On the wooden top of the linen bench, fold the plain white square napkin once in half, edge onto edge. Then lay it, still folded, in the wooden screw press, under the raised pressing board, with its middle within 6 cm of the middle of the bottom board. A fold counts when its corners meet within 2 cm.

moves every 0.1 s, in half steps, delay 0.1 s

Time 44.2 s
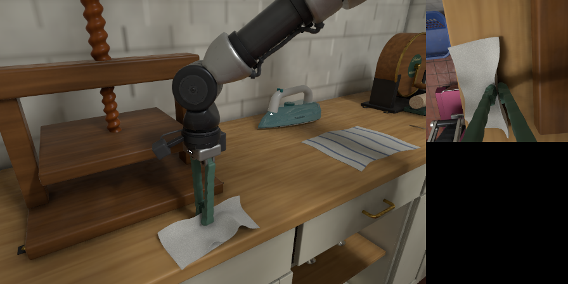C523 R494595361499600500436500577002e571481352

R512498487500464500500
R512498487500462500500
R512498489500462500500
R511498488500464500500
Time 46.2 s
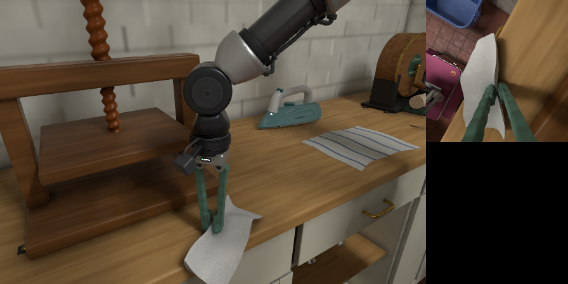C523 R498595355500600499405500531002e573477353

R501498507500510500500
R499498511500520500500
R498498513500528500500
R498498515500532500500
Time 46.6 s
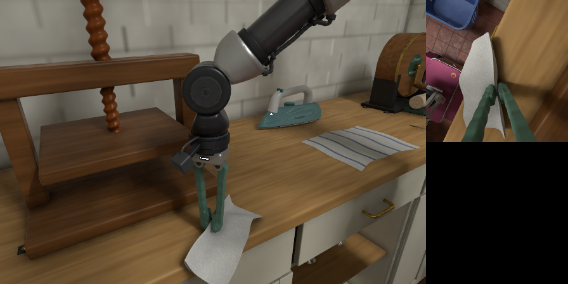C523 R497595356500600499409500541002e572478353

R496500517500534500500
R496500517500534500500
R496498520500534500500
R496498517500534500500
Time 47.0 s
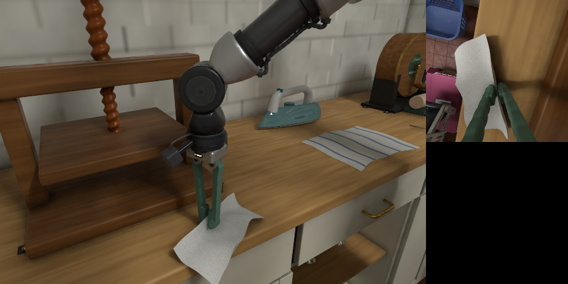C523 R496595360500600500422500563002e571480352

R497500518500534500500
R496500517500534500500
R497500518500534500500
R496498517498532501500
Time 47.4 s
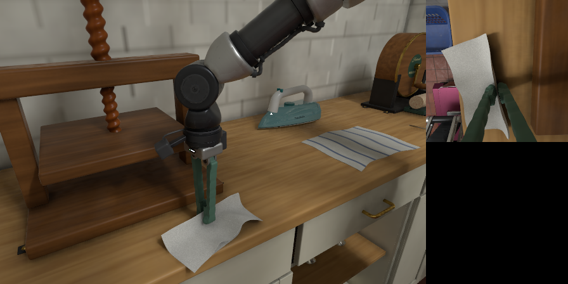C523 R495596363500600500439500579002e571481352

R499498514500526500500
R501498510500518500500
R501498504
R503500503501504502500
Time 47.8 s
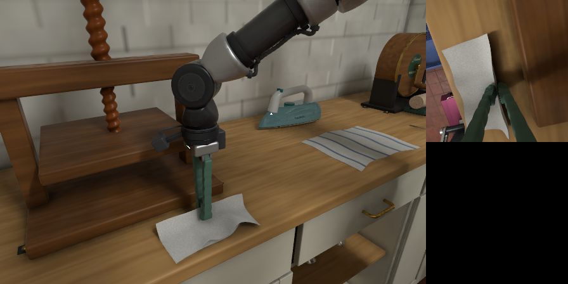C523 R493595366500600499456500590002e570483352

hold
R504498502500500500500
hold
hold
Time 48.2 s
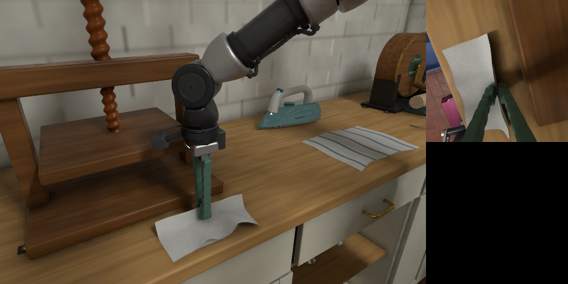C523 R493595366500600500457500590002e570483352

hold
R506498495
R508498491500500500513
R506498492
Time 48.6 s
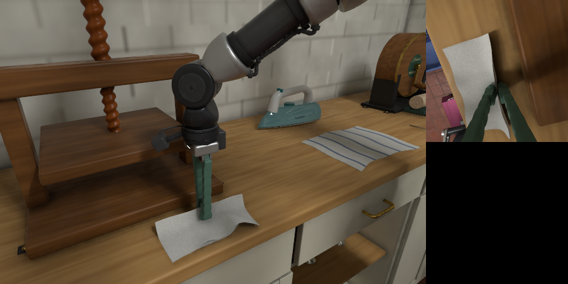C523 R494596365500600500457500590002e570483352

R506496498500500500523
R502492506
R499488511
R495484518
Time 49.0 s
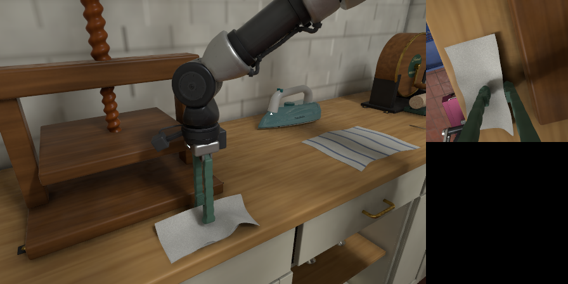C523 R494595365500600500457500590026e570482351

R490482522498500501504
R492480518495500510500
R498480510492500518500
R501482502490500522500
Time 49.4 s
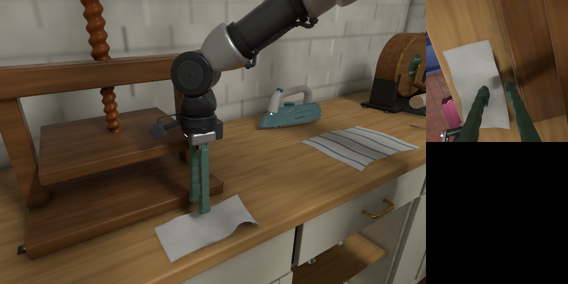C523 R491591369495600498457500590030e571482354

R500488500487500525503
R499494498486498526500
R502496499485498529500
R503496497485500529500
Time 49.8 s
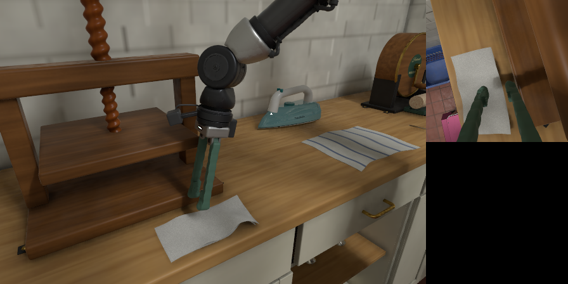C523 R491589368474596488456500590033e580472365

R503498497485500529500
R502498499484498530500
R503498500483498529503
R504500499483498529500
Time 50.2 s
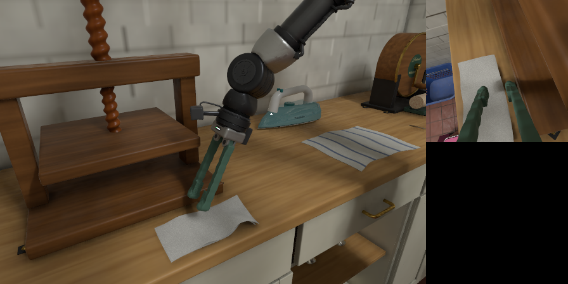C523 R491589367457588479456500590033e586471376

R503500497485498529500
R504500499489500523500
R503498500490500516500
R503500500494500511500
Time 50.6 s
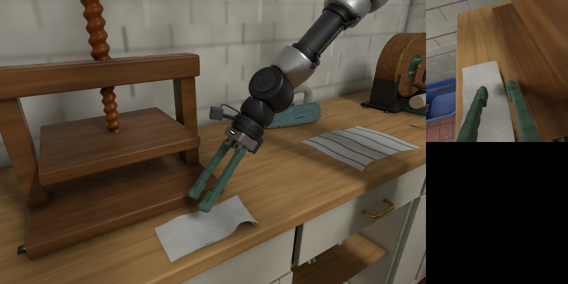C523 R491589367441575471455500590036e598480398

R503500500
hold
hold
R504500502
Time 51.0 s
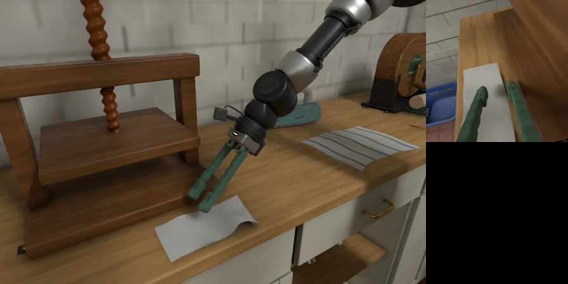C523 R491589366440574470455500590036e599481401

hold
hold
R504500502
hold
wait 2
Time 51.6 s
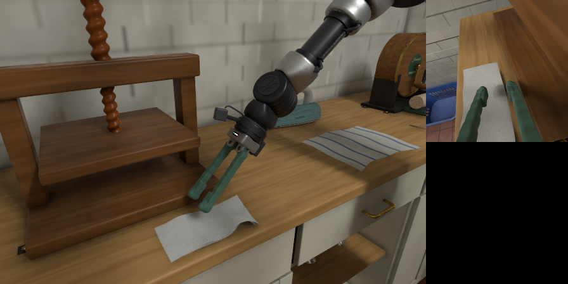C523 R491589367440574470455500590036e599482401

R501512504500498500500
R501522507500496500500
R498524507500496500500
R498520507
R503512503500498500500
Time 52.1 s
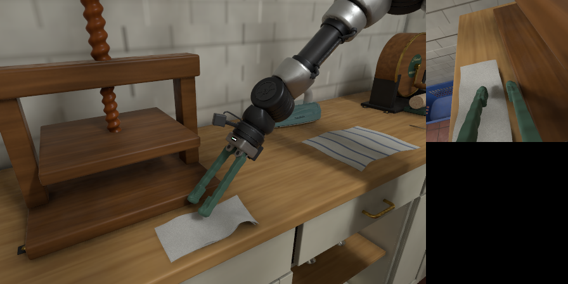C523 R490593368440574469453500588036e598486402

R503504503
hold
hold
hold
hold
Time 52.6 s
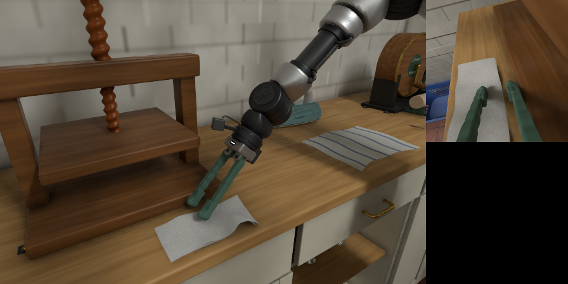C523 R490595368441574468453500588036e597487403

R503498500
hold
R503498500
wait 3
R503506503
R503514503
R501514502
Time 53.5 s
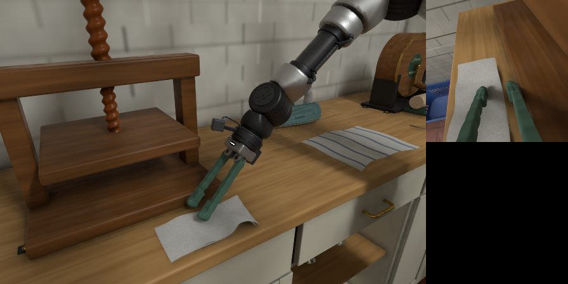C523 R490595368441574468453500588036e597488403

R504512502
hold
R503508500500500500491
R504506499
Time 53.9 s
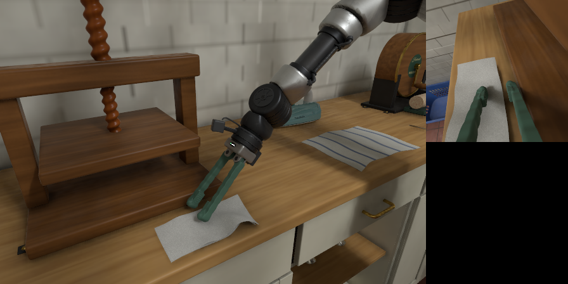C523 R490595367441573467453501588031e597489403

R506506498502500499486
R506506498
R506506495503500500491
R508506493
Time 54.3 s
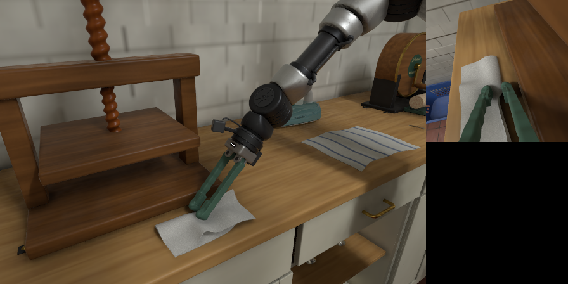C523 R490595367441574468453500588013e597488403

R508506493500500500493
R508506493499500498493
R509506492499500498495
R508508491
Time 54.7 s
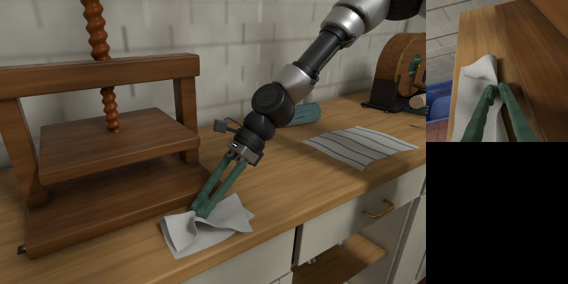C523 R491595366440574468453500588004e598487403

R505508493
R503504497
hold
hold
R503504500500500500508
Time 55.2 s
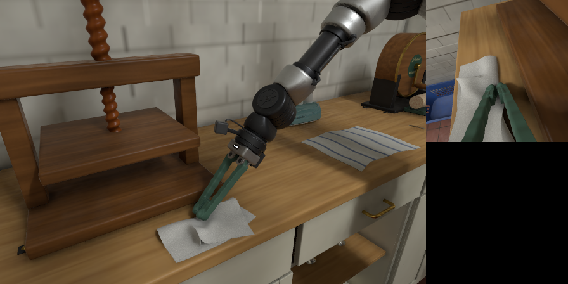C523 R491595365441574468453500588001e597487403

R503504503
R501504504500500500514
R500504506
R500504506499500498510
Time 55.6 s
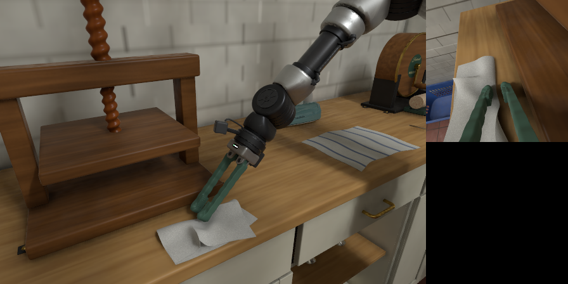C523 R491595366440574468453500588016e597487403

R499504508
R500504506500500500510
R500504506
R501504504500500500507
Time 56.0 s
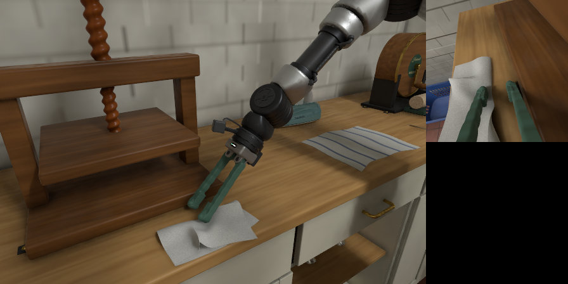C523 R490595367441574468453501588036e597488403

hold
R503502500
hold
R503504500
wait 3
R507484499
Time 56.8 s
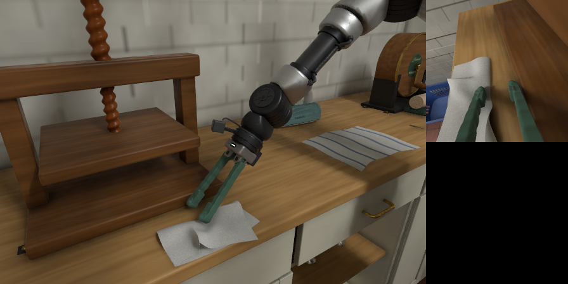C523 R490596367441574468453501588042e597488403

R512468495
R512460495
R513466497
R507480499
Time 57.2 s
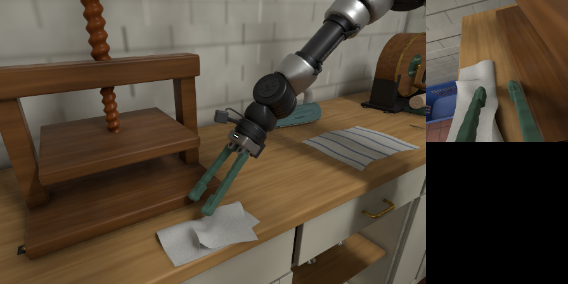C523 R492589366441574468453500588043e600482402

hold
hold
hold
R510502502505500490500
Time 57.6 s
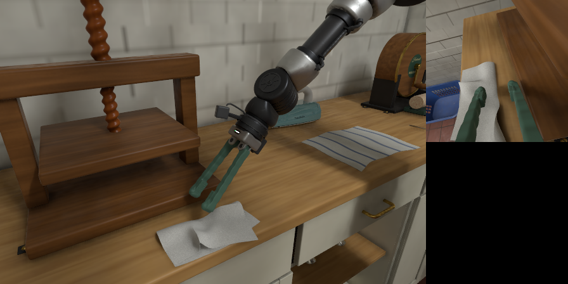C523 R492588366441574468453500588042e600481401

R518502503511502479500
R521500503513502473500
R524500506515504468500
R526500509518504466500
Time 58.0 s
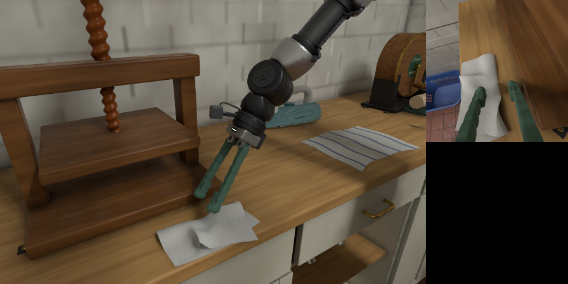C523 R496589367455586476454502589043e592470384

R528498508518504466500
R527498506518504466500
R526500509518504466500
R528500508518504466500
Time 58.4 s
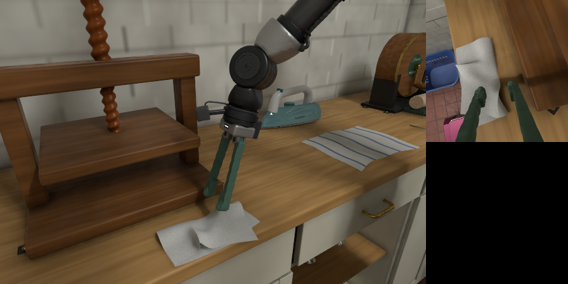C523 R500589368474596486457502590043e586466369

R528500508518504466500
R524500506516504473500
R518500505513504478500
hold
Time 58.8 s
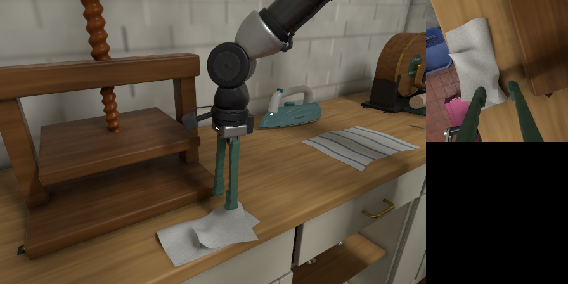C523 R505589369498600499460500592043e578469354

R506500500502500496500
hold
hold
hold
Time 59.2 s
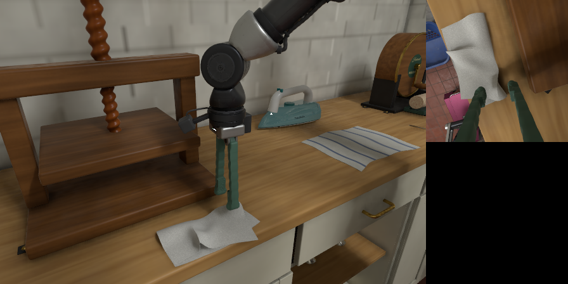C523 R505589369500600500460500592042e577470353

hold
R501512502
R498526501
R497532500
R497526500
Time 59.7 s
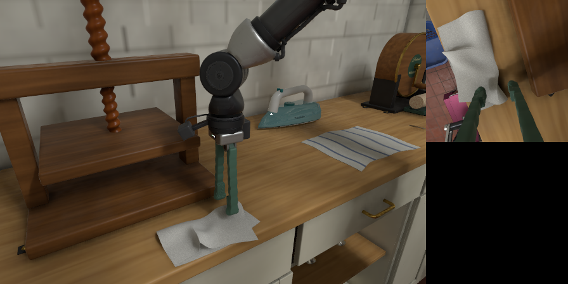C523 R505594369500600500460500592043e575473353

R501514502
hold
R504498502
R503498500500500500490
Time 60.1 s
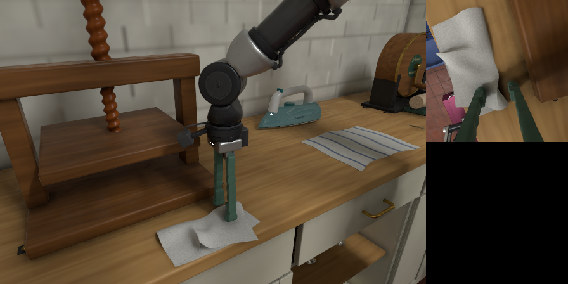C523 R505596369500600500460500592042e575474353

hold
hold
R504498502
R504498502500500500488
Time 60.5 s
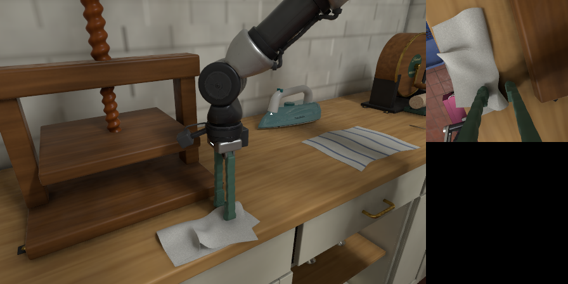C523 R505596369500600500460500592032e575474353

hold
hold
hold
R504498502498500501490
hold
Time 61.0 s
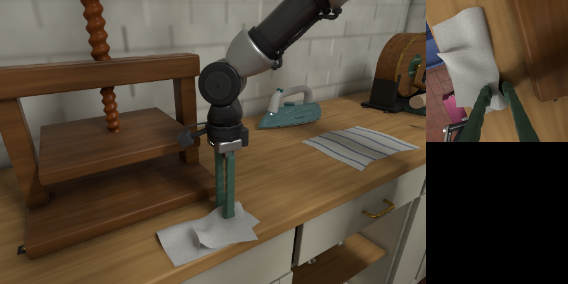C523 R505596369500600500460500592016e575474353

R501498502500500500500
hold
R503500500500500500495
R504498502500500500495
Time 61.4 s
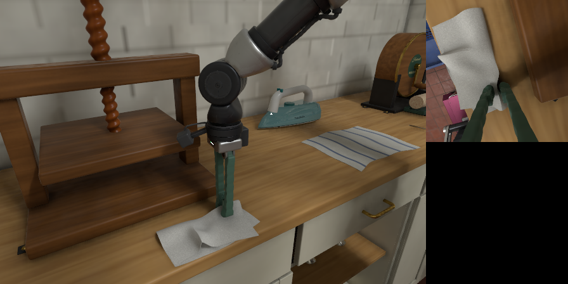C523 R504595369500600500460500592011e575474353

R504498502500500500495
hold
hold
hold
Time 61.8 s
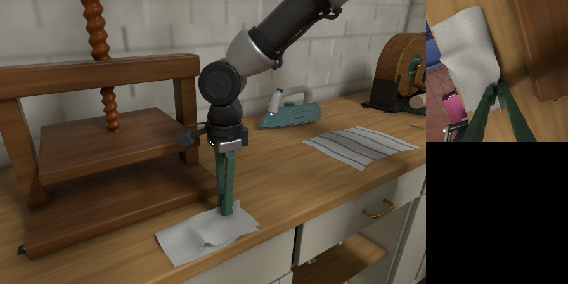C523 R505595369500600500460500592002e575474353

hold
hold
hold
hold
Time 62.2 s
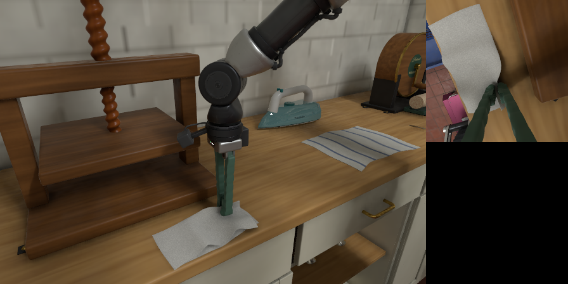C523 R505595369500600500460500592002e575474353

hold
hold
hold
hold
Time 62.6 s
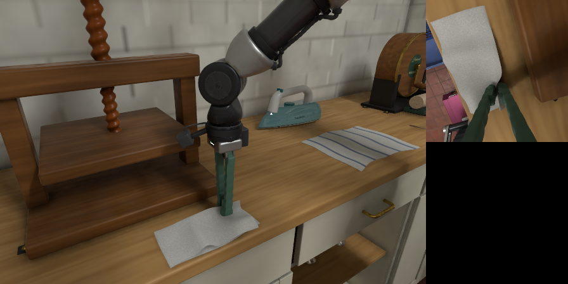C523 R505596369500600500460500592002e575474353

hold
hold
hold
hold
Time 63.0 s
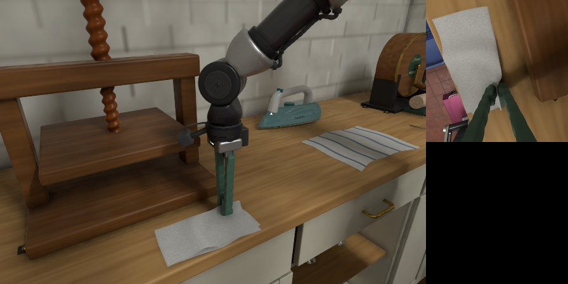C523 R505596369500600500460500592002e575474353

hold
hold
R508480506500494500500
R512464514500490500500
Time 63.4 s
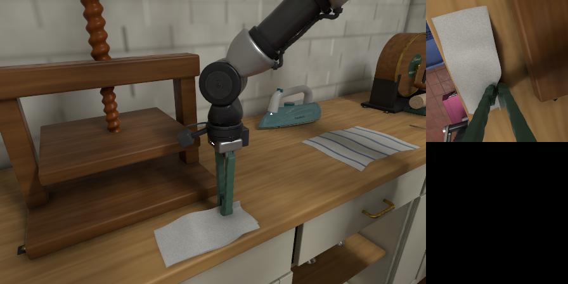C523 R505595369500600500459500591002e575473353

R507476526500492500500
R499502535500494500500
R494522527
R495528512
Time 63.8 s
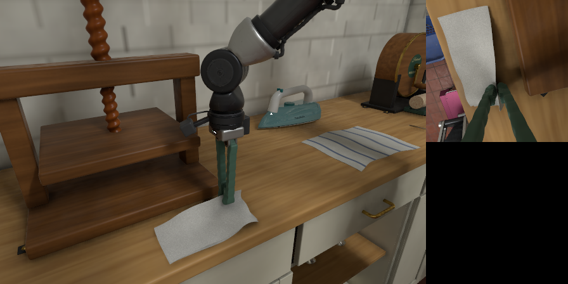C523 R505591374500600500454500589001e576473356

R497516503
hold
hold
hold
